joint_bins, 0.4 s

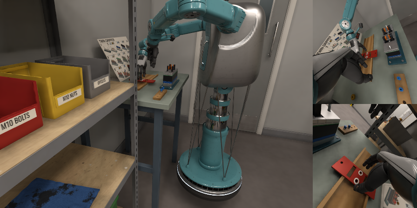R joints 84 20 -101 73 107 -42 -39, 516 -14 891, -1 -1 -100, 16 99 -1, 66, tips 15 6 124, 24 87 125, 6 88 125. L joints 113 55 -119 120 94 -37 -4, 422 154 1006, -1 2 -100, -42 91 2, 15, tips 15 -26 125, 15 -68 126, 6 -43 74. Torso joints 341. Base. Camera 262 1230 1210, 11 -92 -37, -99 -13 3

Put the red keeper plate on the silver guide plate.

127 126 124 122 135 128 120 176 128 128 128 128 128 128 128 128 128 128 128 128 128 128 128 128 41 128 128 128 128 128 128 128 128 128 127 128 128 128
